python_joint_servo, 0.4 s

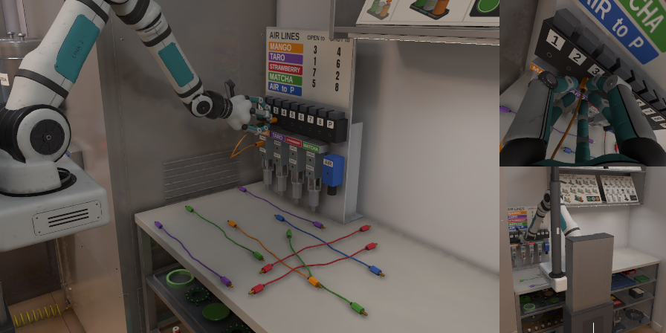R joints -19 30 113 -150 36 -91, 758 165 285, 94 2 -33, -8 -96 -28, 26, tips 0 -26 146, 21 -7 147, 10 14 145, -12 17 148, -20 -6 147. Torso joints 764. Base. Camera -84 -932 594, 55 77 -32, 81 -58 0
arm.servo_j([-0.334, 0.523, 1.968, -2.627, 0.635, -1.594])
arm.gripper.move(0.026)
arm.move_thumb(0.000, -0.026, 0.146)
arm.move_index(0.021, -0.007, 0.147)
arm.move_middle(0.010, 0.014, 0.145)
arm.move_ring(-0.012, 0.017, 0.148)
arm.move_little(-0.020, -0.006, 0.147)
torso.move(0.764)
base.move(0.000, 0.000, 0.000)

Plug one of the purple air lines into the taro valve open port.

arm.servo_j([-0.333, 0.523, 1.968, -2.628, 0.635, -1.593])
arm.gripper.move(0.053)
arm.move_thumb(0.000, -0.036, 0.147)
arm.move_index(0.035, -0.012, 0.146)
arm.move_middle(0.020, 0.028, 0.146)
arm.move_ring(-0.021, 0.028, 0.147)
arm.move_little(-0.033, -0.011, 0.146)
